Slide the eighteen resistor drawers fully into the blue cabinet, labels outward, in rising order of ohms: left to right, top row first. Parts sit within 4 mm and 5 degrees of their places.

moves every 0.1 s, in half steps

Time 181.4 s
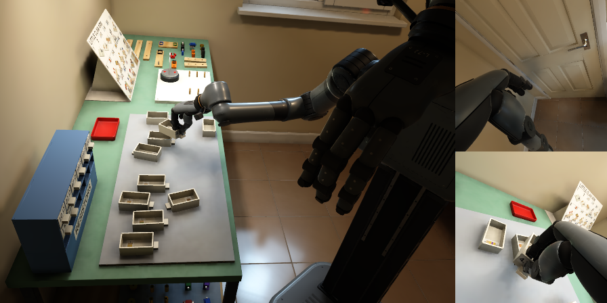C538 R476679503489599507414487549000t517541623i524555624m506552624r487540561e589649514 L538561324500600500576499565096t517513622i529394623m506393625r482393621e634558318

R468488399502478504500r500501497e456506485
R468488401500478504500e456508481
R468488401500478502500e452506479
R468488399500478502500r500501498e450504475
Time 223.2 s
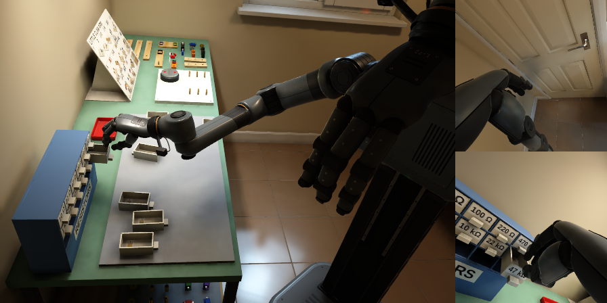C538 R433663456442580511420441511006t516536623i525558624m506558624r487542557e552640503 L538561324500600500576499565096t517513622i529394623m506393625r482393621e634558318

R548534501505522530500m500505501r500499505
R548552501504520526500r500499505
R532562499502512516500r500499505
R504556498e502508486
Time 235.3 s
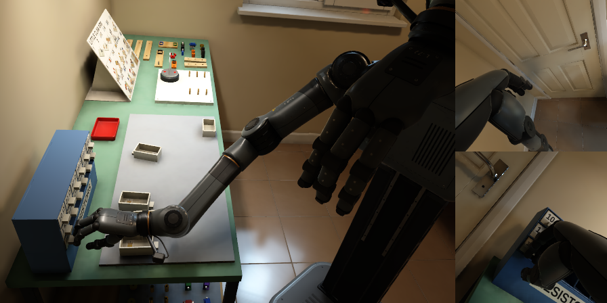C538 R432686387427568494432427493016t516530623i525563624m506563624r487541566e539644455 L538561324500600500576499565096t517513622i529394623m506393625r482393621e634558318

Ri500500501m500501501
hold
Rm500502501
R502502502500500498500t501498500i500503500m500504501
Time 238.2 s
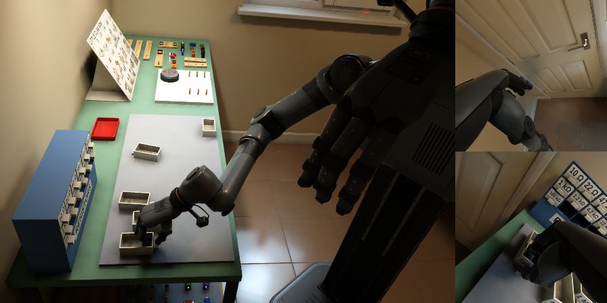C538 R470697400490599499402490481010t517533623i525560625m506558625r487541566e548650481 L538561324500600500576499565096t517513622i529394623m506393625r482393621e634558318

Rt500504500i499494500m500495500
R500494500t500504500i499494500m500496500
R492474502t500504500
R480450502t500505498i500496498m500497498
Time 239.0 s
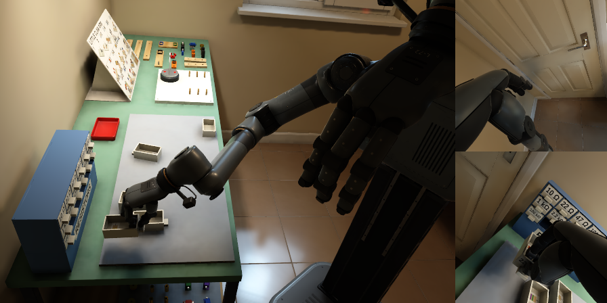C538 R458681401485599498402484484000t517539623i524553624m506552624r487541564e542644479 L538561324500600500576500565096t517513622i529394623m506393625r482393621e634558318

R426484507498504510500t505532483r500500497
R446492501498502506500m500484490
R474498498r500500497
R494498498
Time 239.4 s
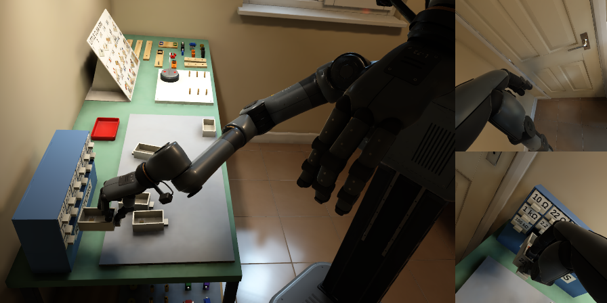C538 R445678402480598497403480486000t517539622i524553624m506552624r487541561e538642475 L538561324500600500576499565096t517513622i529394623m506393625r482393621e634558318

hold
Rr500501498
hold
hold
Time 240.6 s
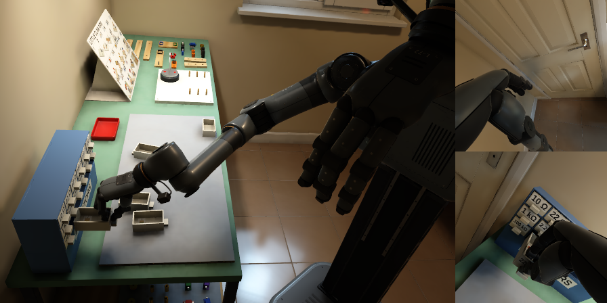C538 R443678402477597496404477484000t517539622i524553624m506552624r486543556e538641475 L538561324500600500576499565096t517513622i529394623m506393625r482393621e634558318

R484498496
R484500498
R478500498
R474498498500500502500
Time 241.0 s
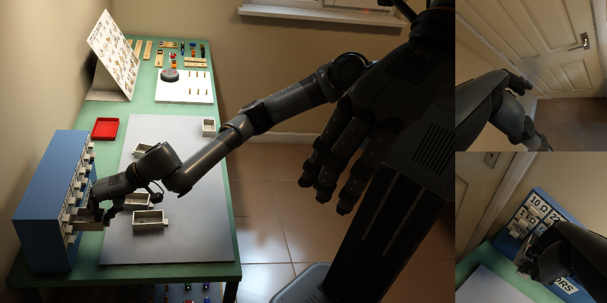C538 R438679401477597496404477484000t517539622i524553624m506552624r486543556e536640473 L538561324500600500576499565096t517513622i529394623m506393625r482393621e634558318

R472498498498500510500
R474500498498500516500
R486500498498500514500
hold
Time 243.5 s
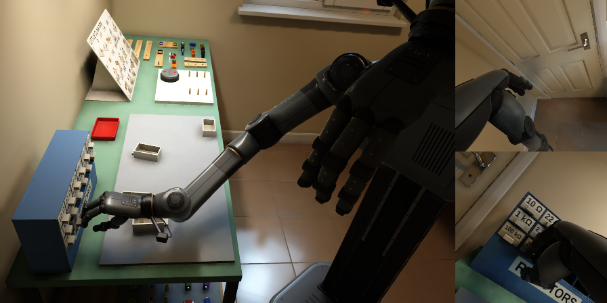C538 R431686401428569494431428492016t517530624i525564624m506563624r487540566e543648467 L538561324500600500576499565096t517513622i529394623m506393625r482393621e634558318

R490498500
R496500500m500501501
Rm500502501
hold
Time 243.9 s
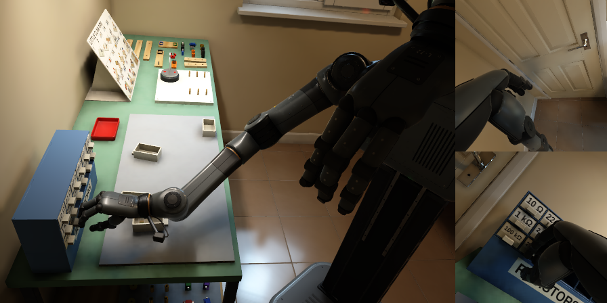C538 R430686400428569494431428492015t517530624i525562624m506561624r487540567e542647466 L539561324500600500576500565096t517513622i529394623m506393625r482393621e634558318

R502502502t500498500i500503501m500505501
R522502504500502498500i500504501m500506502
R542500507500508496500i500502500m500506501
R550498519500520492500m500501500
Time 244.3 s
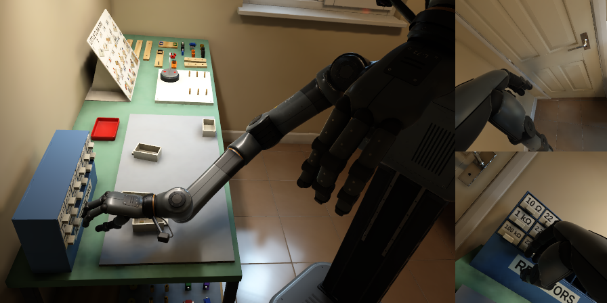C538 R435686401429570496430429494021t516529624i525566625m506567625r487540567e545649468 L538561324501600500576499565096t517513622i529394623m506393625r482393621e634558318

R547498533500530490500
R531500545500534486500m500498500
R515500554500536486500e514510496
R507500558498536486500m500499500
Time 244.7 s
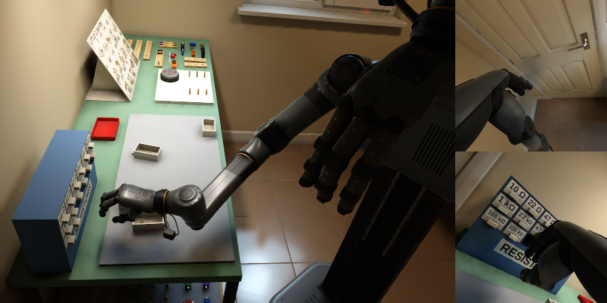C538 R442686409435576509425435509021t517529624i525565624m506566625r487540567e550654469 L539561324500600500576499565096t517513622i529394623m506393625r482393621e634558318

R505500560498536486500
R505500562498536486500
R505498560496536486500
R503498560494534488500
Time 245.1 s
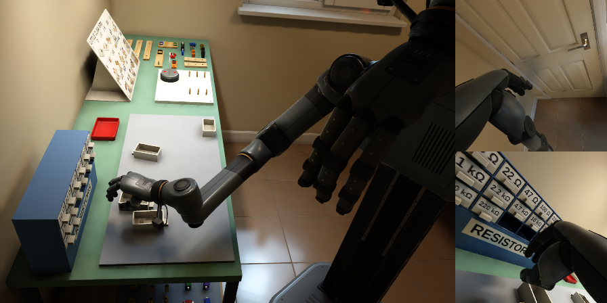C538 R443686425449583524425444534020t517528624i525565624m506565625r487540567e552655467 L538561324500600500576499565096t517513622i529394623m506393625r482393621e634558318

R503500560494534488500
R503500562494536488500
R503498562494536488500
R503498560492534490500
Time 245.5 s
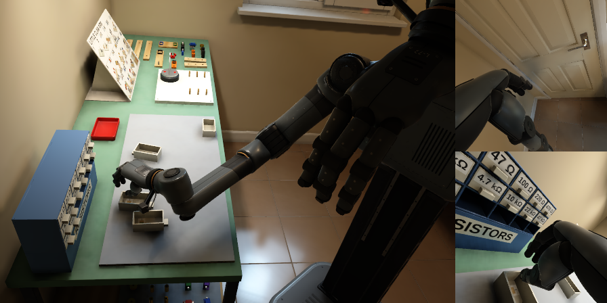C538 R444686438464588531432452556020t517528624i525565624m506565625r487540567e551654464 L538561324500600500576499565096t517513622i529394623m506393625r482393621e634558318

R503500560492534490500
R503500562492536490500
R503500562490536490500
R503498562488534492500
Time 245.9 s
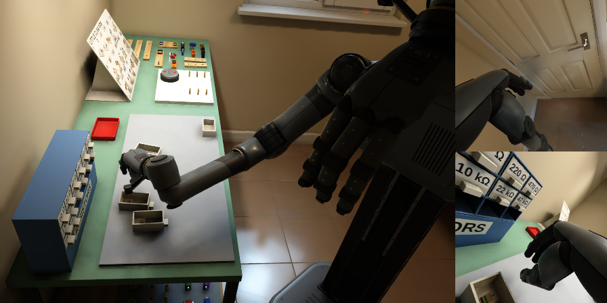C538 R445686452478592532446462575020t517528624i525565624m506565625r487540567e548652462 L538561324500600500576499565096t517513622i529394623m506393625r482393621e634558318

R505498562488534492500
R505498564490534494500
R505500564488536494500
R503500562488534494500
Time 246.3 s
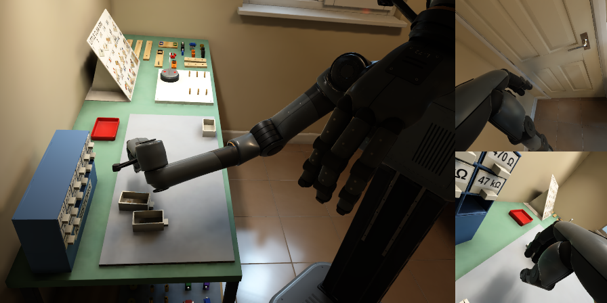C538 R447686466490596527466472590020t517528624i525565624m506565625r487540567e545650461 L538561324500600500576499565096t517513622i529394623m506393625r482393621e634558318

R503500564488534496500
R505500564488534498500
R507502564486534498500
R505506564486534498500
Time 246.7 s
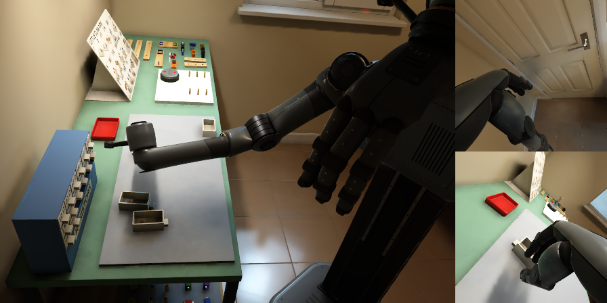C538 R448687478497598519487480597020t517528624i525565624m506565625r487540567e540646462 L538561324500600500576499565096t517513622i529394623m506393625r482393621e634558318

R505512560488532498500
R505516550492524500500
R505516540494516500500
R502510524
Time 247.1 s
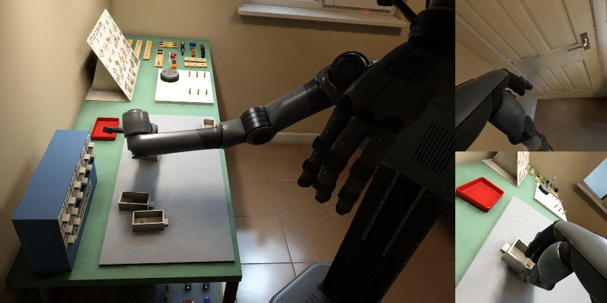C538 R449690490501599511509489599020t517528624i525565624m506565625r487540567e537641464 L538561324500600500576499565096t517513622i529394623m506393625r482393621e634558318

hold
hold
hold
hold
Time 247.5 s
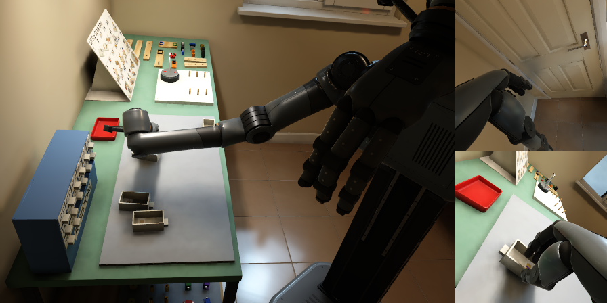C538 R449691491501599510509490599020t517528624i525565624m506565625r487540567e536641464 L538561324500600500576499565096t517513622i529394623m506393625r482393621e634558318

R500514500t500503500i500498500m500496500
R500528500t500505500i500496500m500494500
R500532500502502500500t500505500
R500524500t500505500i500496500m500494500
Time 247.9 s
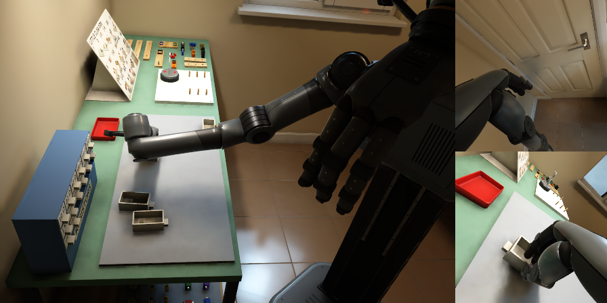C538 R449695491502599511510489599012t517532624i525562624m506560625r487540567e536641463 L538561324500600500576499565096t517513622i529394623m506393625r482393621e634558318

R500512500500500502500t500505500i500496500m500494500
Rt500505500i500496500m500494500
R502500500t500505500i500495500m500494499
R502498500t500505500i500495500
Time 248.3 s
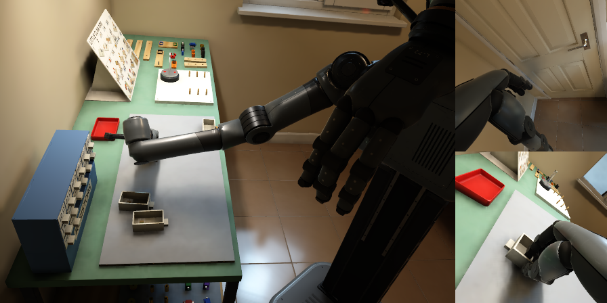C538 R449697491501599511510489599002t517537624i524558625m506554625r487540567e536641463 L538561324500600500576499565096t517513622i529394623m506393625r482393621e634558318

R500486500500494500500t500500499i500495500m500499499
R500476500500488500500t500502499m500499499
R502480500500478500500t502516494i499494497m500493496r500501498
R504488502500470498500t504530488i499488495m500486493r500500497
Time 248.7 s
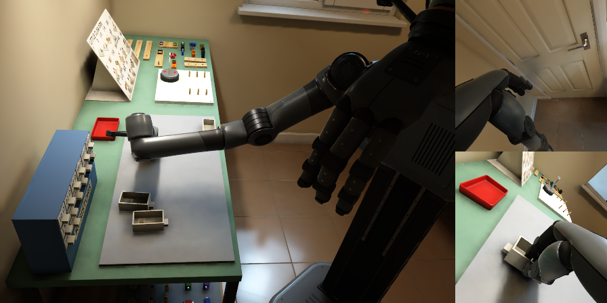C538 R449694491500599511504489599001t516537624i524555625m506554625r487540567e540644466 L538561324500600500576499565096t517513622i529394623m506393625r482393621e634558318

R504494504500464498500t506538480i499484491m500482489e537532539
R504496504500464500500t505535481i499482491r500500497
R508498506500464500500m500481489r500500497
R508498506500464500500r500500497
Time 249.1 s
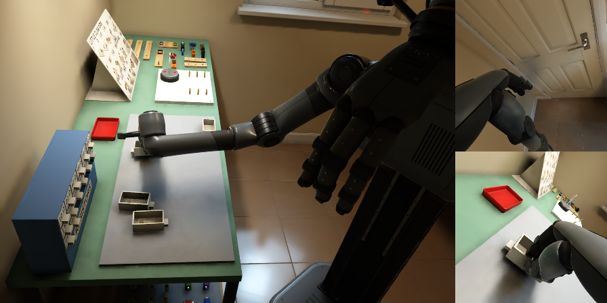C538 R450693492498599511474489596000t516541623i524555624m506553625r487540563e548651474 L538561324500600500576499565096t517513622i529394623m506393625r482393621e634558318

R506500504500464500500r500500497
R506500504500464500500
R506500506500464500500t506533482r500500497
R508500506498464500500
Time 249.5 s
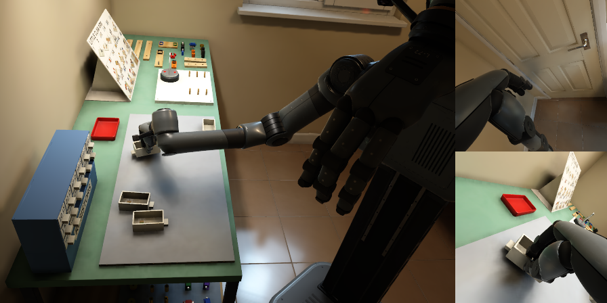C538 R452693493495599510449489585000t516541623i524555624m506553625r487540560e556655482 L538561324500600500576499565096t517513622i529394623m506393625r482393621e634558318

R508500506498464500500
R506500504500464500500r500501499
R506498504500464502500
R506498506500464502500e531496541
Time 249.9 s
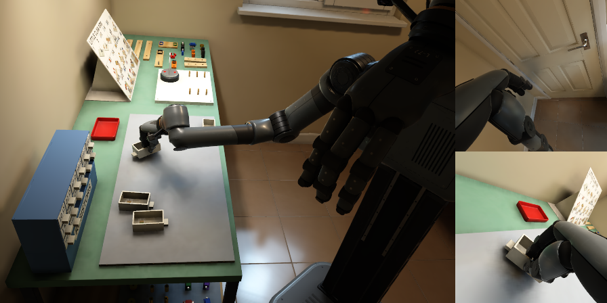C538 R453693494493599509428489568000t517541623i524555624m506553625r487541558e563656489 L538561324500600500576499565096t517513622i529394623m506393625r482393621e634558318

R506500506500464500500r500501499
R506500506500464500500
R506500506500464500500
R506498506498464500500
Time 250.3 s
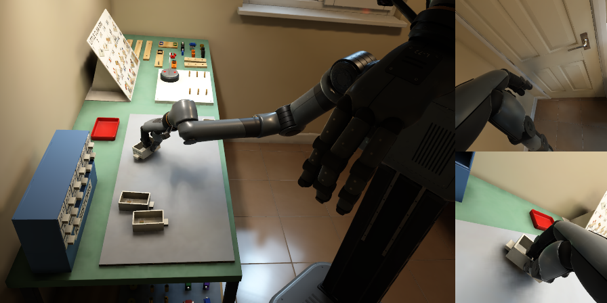C538 R454693495491599507412489546000t517541623i524555624m506553625r487542557e569655497 L538561324500600500576499565096t517513622i529394623m506393625r482393621e634558318

R506498506498464500500
R506500506500464500500
R508500506500464500500
R506500506498464500500
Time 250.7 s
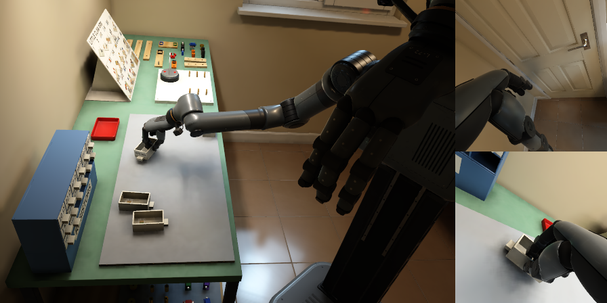C538 R455693496490599504403489520000t517541623i524555624m506553625r487542557e573651505 L538561324500600500576499565096t517513622i529394623m506393625r482393621e634558318

R506500504498464500500
R504502504500464500500
R504506504500466500500e501466538
R502508504500468500500
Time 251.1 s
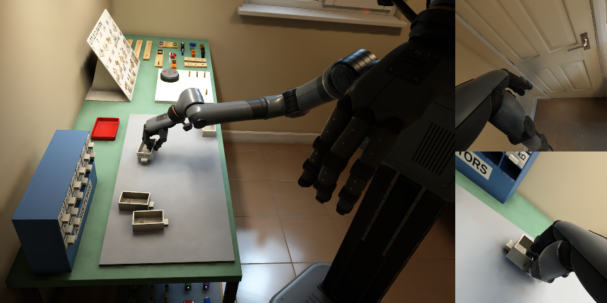C538 R456693497489599501401490494000t517541623i524555624m506553625r487542557e574645513 L538561324500600500576499565096t517513622i529394623m506393625r482393621e634558318

R502516502500480500500
R502522500
R500516498498498500500
hold
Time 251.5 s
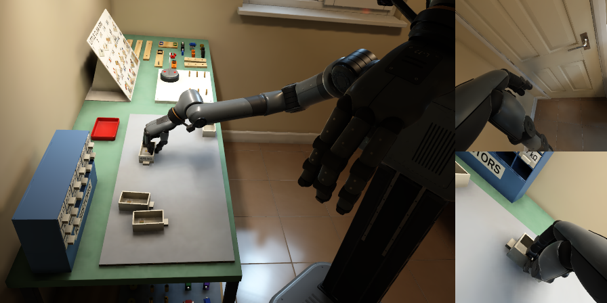C538 R457697497489599500402489484000t517541623i524555624m506553625r487542557e573643515 L538561324500600500576499565096t517513622i529394623m506393625r482393621e634558318

hold
hold
R500500500t502518493i499490496m500490495
R500498500t499500500i500499500m500499500
Rt500499500i500501500m500501500
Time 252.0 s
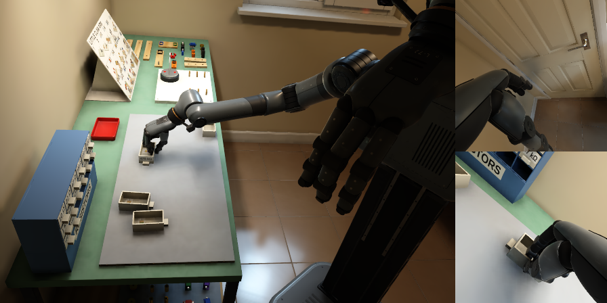C538 R456697497489599500402489484000t516540624i524555624m506553625r487542557e573643515 L538561324500600500576499565096t517513622i529394623m506393625r482393621e634558318

Rt500499500i500502500m500502500
Rt500499499i500502499m500502499
R500496500t500498499i500503499m500503499
R500486500t500491499i501509500m500509499r500499504
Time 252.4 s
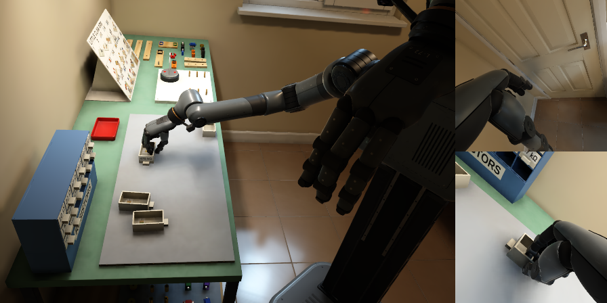C538 R456697497489599500402489484003t516537623i524558624m506556625r487542557e573643515 L538561324500600500576499565096t517513622i529394623m506393625r482393621e634558318

R500474500500502500500t500490500i501509501m500510500r500499505
R500468500500508500500t500493501i501506501r500499505
R500470500500514500500i500501501r500500506
R500478496500524500500i500499500r500500505
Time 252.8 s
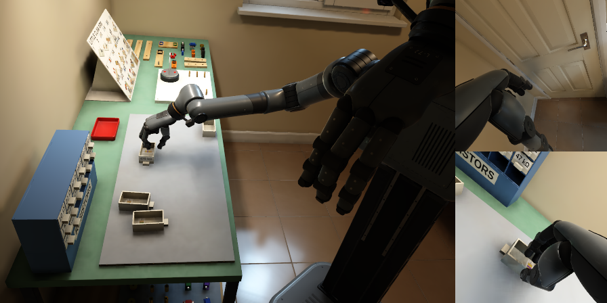C538 R456691497489599500401489490021t516529624i525566625m506565625r487541563e574643515 L538561324500600500576499565096t517513622i529394623m506393625r482393621e634558318

R498488494500534500500r500500504
R496494492500538500500
R494498490500538500500
R494500490500538500500
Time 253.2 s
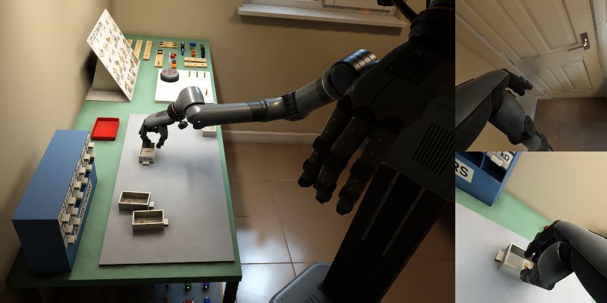C538 R455689496490599502402489517020t516529624i525565625m506566625r487541566e573649508 L538561324500600500576499565096t517513622i529394623m506393625r482393621e634558318

R496502492502536500500
R496502490502536498500
R496500490500536500500
R494502490500538500500
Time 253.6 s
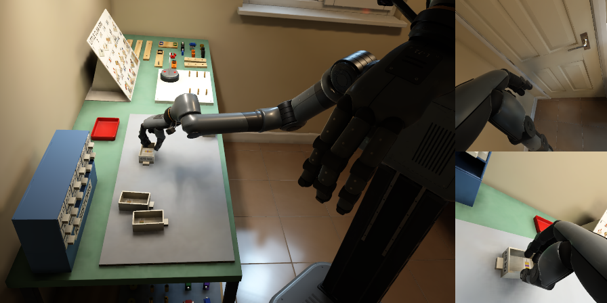C538 R455689494491599505410489543020t516529624i525565625m506566625r487541566e569653500 L538561324500600500576499565096t517513622i529394623m506393625r482393621e634558318

R494502490502538500500
R494502490502536500500
R494502490500536500500
R496502490500538500500
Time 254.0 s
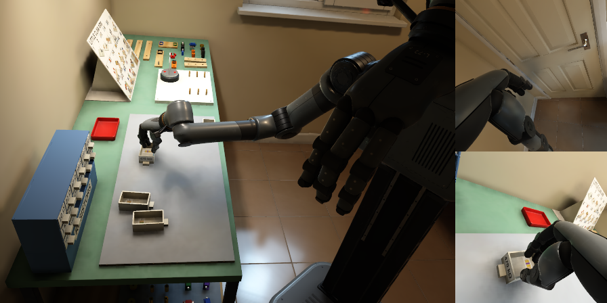C538 R453690492492599508426489566020t516529624i525565625m506566625r487541566e563655491 L538561324500600500576499565096t517513622i529394623m506393625r482393621e634558318

R496500492500538500500
R494500492500536500500
R494502490500536498500
R496502490500536498500e463488467
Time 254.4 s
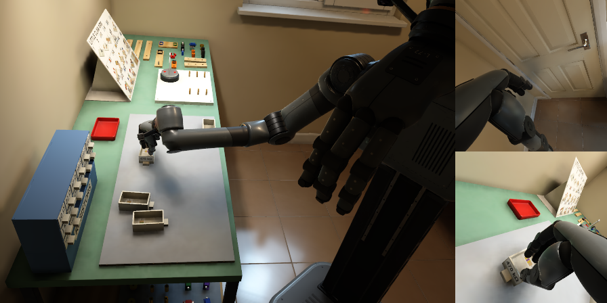C538 R452690490495599509447490584020t516529624i525565625m506566625r487541566e556655482 L538561324500600500576500565096t517513622i529394623m506393625r482393621e634558318

R494502490502538500500
R494500492502538500500
R494500490500536500500
R496502490500536500500
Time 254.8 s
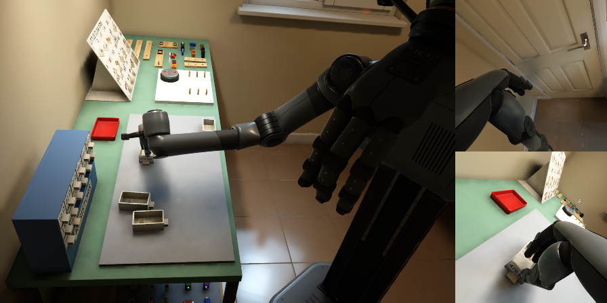C538 R451690488498599510473489596020t516529624i525565625m506566625r487541566e548651474 L538561324500600500576500565096t517513622i529394623m506393625r482393621e634558318

R496502492500534500500
R498500496500522500500
hold
R500498500
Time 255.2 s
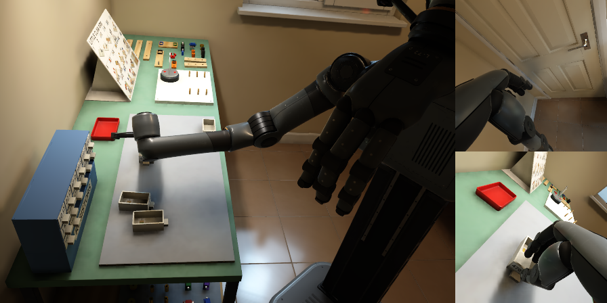C538 R450691487499599511490489599020t516529624i525565625m506566625r487541566e543648469 L538561324500600500576499565096t517513622i529394623m506393625r482393621e634558318

hold
R500502500t500504500i500497500m500497500
R500516500500498500500t500506500i500495500m500495500
R502530500500496500500m500495500
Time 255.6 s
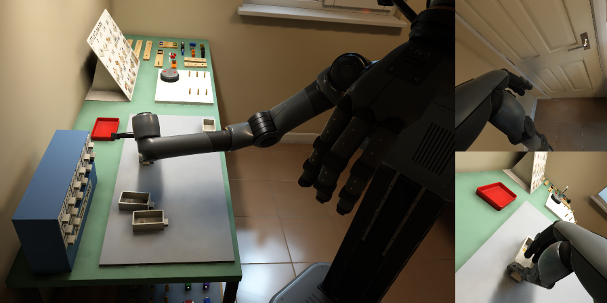C538 R450692487499599511489489599015t516531624i525563625m506563625r487541566e543648469 L538561324500600500576499565096t517513622i529394623m506393625r482393621e634558318

R502532500t500506500i500495500m500495500
R500524500t500505500i500495500m500495500
R500512500t500505500i500495500m500495500
Rt500506500i499494500m500495500
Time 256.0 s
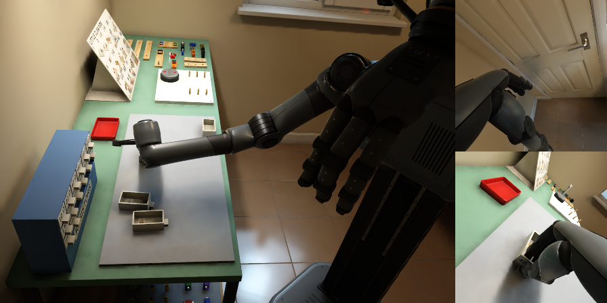C538 R451697487499599511488489599003t516537624i524557625m506557625r487541566e544648468 L538561324500600500576499565096t517513622i529394623m506393625r482393621e634558318

R500500500t500500499i499495500m500495500
R500496498t501507498i500496499m500497499
R500480486t503521491i499490495m500492495r500500498
R500460472t505534483i499485492m500487492r500500497
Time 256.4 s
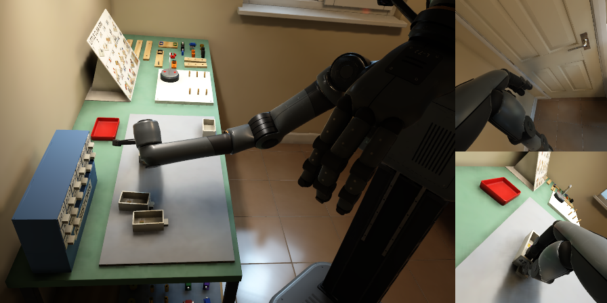C538 R451696487499599511488489599000t516538624i524554625m506554625r487541566e544648468 L538561324500600500576499565096t517513622i529394623m506393625r482393621e634558318

R499444460500494500500t506536480i499482491m500485490
R499440454500486500500t506534482r500500497
R501452452502476500500m500484491r500500497
R501468454502468500500
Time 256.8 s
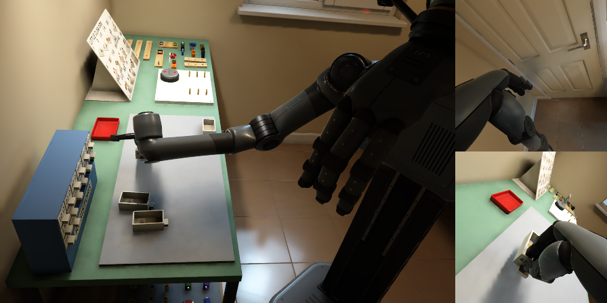C538 R450684476497599511478488597000t516541623i524555625m506554624r487541562e545649467 L538561324500600500576499565096t517513622i529394623m506393625r482393621e634558318

R501484454502466500500r500500497
R499494452502464500500
R499496448502464502500
R501496448502464502500i498481491r500501497e516510514
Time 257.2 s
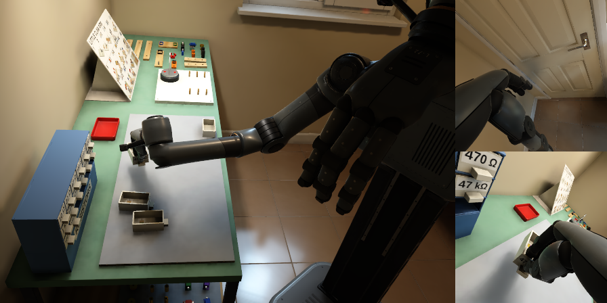C538 R450681466494599512453487587000t516541623i524555625m506554624r487541559e549652468 L538561324500600500576499565096t517513622i529394623m506393625r482393621e634558318

R501498450502464502500
R499498450502464502500
R499496450500464502500
R501496450500464502500r500501499
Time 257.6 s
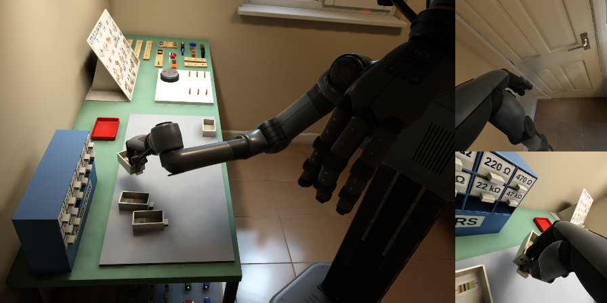C538 R450681454490599511431485571000t516541623i524555625m506554624r487542557e552654470 L538561324500600500576499565096t517513622i529394623m506393625r482393621e634558318

R501498450500464502500
R501496448502464502500
R501496450502464502500
R499498450500464502500
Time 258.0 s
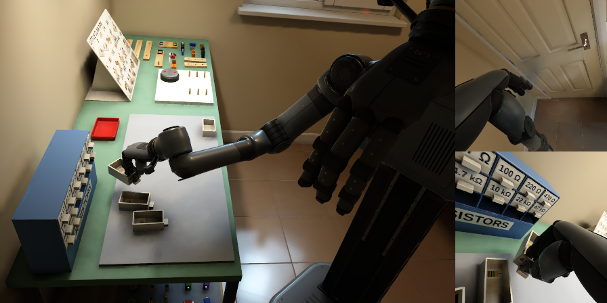C538 R450680443486599509415483549000t516541623i524555625m506554624r486543556e554655472 L538561324500600500576499565096t517513622i529394623m506393625r482393621e634558318

R499496452498466502500
R501496450500464502500
R501496450500464504500
R499496452500464504500e496496514
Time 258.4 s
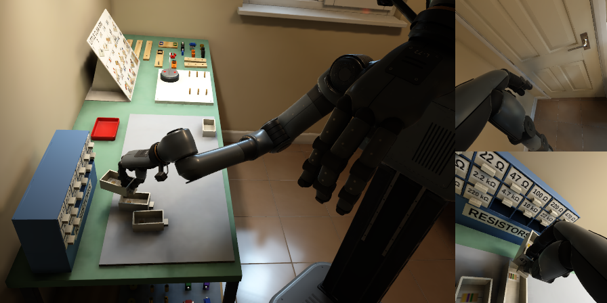C538 R450680432482598505405481525000t516541623i524555625m506554624r486543556e554655474 L538561324500600500576499565096t517513622i529394623m506393625r482393621e634558318

R499496450500464502500e492494514
R499498452498464502500
R495496452498464502500
R489496456498466502500
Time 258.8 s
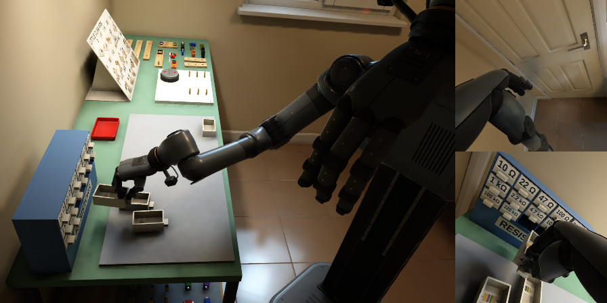C538 R449679421480598500402480498000t516541623i524555625m506554624r486543556e553654476 L538561324500600500576499565096t517513622i529394623m506393625r482393621e634558318

R479496466498476502500
R472498480500488502500
R480498492500494500500
R494500498
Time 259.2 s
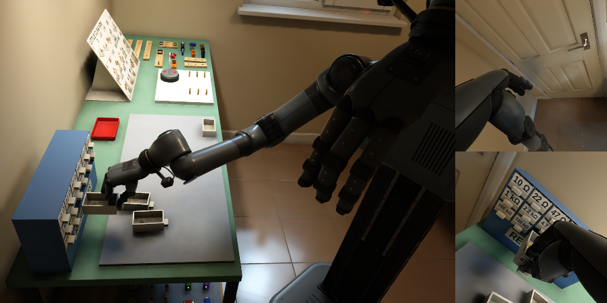C538 R444679416480598498403480486000t516541623i524555625m506554624r486543556e549652474 L538561324500600500576499565096t517513622i529394623m506393625r482393621e634558318

hold
hold
hold
hold
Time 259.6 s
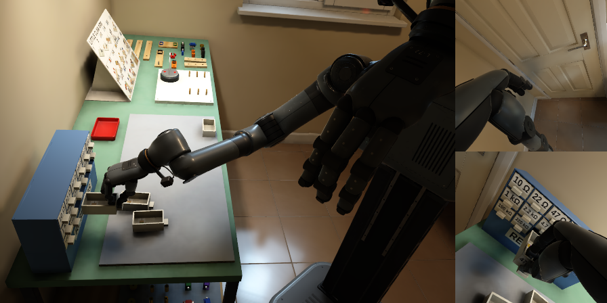C538 R444679416480598497403480486000t516541623i524555625m506554624r486543556e549652474 L538561324500600500576499565096t517513622i529394623m506393625r482393621e634558318

R494498500502502498500
R488496500502504496500
R486496498502504496500
R486498498
